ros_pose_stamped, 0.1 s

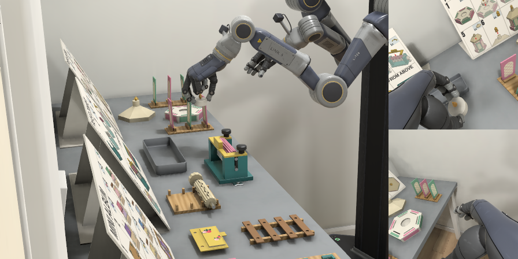R 262 -241 149, 67 -11 -74, -21 -98 -4, 96, tips 15 -12 123, 21 106 124, 4 106 125, -13 107 122, -28 104 102. L 581 -48 151, -6 -19 -98, -95 31 0, 30, tips 15 -23 124, 23 -68 125, 6 -68 125, -10 -43 56, -22 -42 51. Base. Camera 1459 1535 630, -45 -84 -30, -87 48 -4
right_pose: {position: {x: 0.2620, y: -0.2409, z: 0.1493}, orientation: {x: 0.926, y: -0.104, z: 0.363, w: 0.021}}
right_gripper: {position: 0.0960}
right_thumb: {thumb_x: 0.0149, thumb_y: -0.0120, thumb_z: 0.1231}
right_index: {index_x: 0.0211, index_y: 0.1057, index_z: 0.1242}
right_middle: {middle_x: 0.0039, middle_y: 0.1062, middle_z: 0.1253}
right_ring: {ring_x: -0.0126, ring_y: 0.1067, ring_z: 0.1216}
right_little: {little_x: -0.0282, little_y: 0.1044, little_z: 0.1022}
left_pose: {position: {x: 0.5811, y: -0.0478, z: 0.1509}, orientation: {x: 0.584, y: -0.806, z: 0.060, w: 0.079}}
left_gripper: {position: 0.0303}
left_thumb: {thumb_x: 0.0151, thumb_y: -0.0228, thumb_z: 0.1241}
left_index: {index_x: 0.0235, index_y: -0.0680, index_z: 0.1250}
left_middle: {middle_x: 0.0060, middle_y: -0.0680, middle_z: 0.1250}
left_ring: {ring_x: -0.0098, ring_y: -0.0432, ring_z: 0.0558}
left_little: {little_x: -0.0220, little_y: -0.0417, little_z: 0.0512}
base: {forward: 0.0000, left: 0.0000, turn_left: 0.000}

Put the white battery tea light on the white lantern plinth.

right_pose: {position: {x: 0.2621, y: -0.2407, z: 0.1493}, orientation: {x: 0.926, y: -0.104, z: 0.363, w: 0.021}}
left_pose: {position: {x: 0.5635, y: -0.0988, z: 0.1512}, orientation: {x: 0.555, y: -0.826, z: 0.060, w: 0.078}}
left_gripper: {position: 0.0154}
left_thumb: {thumb_x: 0.0162, thumb_y: -0.0368, thumb_z: 0.1207}
left_index: {index_x: 0.0225, index_y: -0.0606, index_z: 0.1233}
left_middle: {middle_x: 0.0059, middle_y: -0.0611, middle_z: 0.1227}
left_ring: {ring_x: -0.0099, ring_y: -0.0435, ring_z: 0.0556}
left_little: {little_x: -0.0216, little_y: -0.0417, little_z: 0.0512}
base: {forward: 0.0000, left: -0.0002, turn_left: 0.000}
